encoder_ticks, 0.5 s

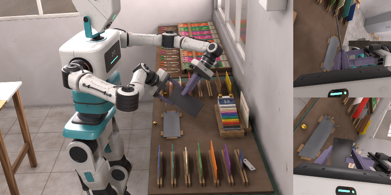R joints 85 28 -94 127 -138 64 -24, 430 60 182, 50 50 -70, 50 49 71, 79. L joints 83 21 -80 56 125 -100 -6, 476 53 199, -50 -50 -71, -51 -50 70, 2. Torso joints 400. Base. Camera 783 -1562 1039, -27 85 -46, 96 26 -7
3018,2364,977,3499,483,2778,1774,79,2995,2284,1135,2680,3471,915,1975,2,400,0,0,2048

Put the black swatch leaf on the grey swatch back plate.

3018,2364,977,3499,483,2778,1774,69,3000,2281,1137,2668,3472,906,1970,22,400,0,0,2048
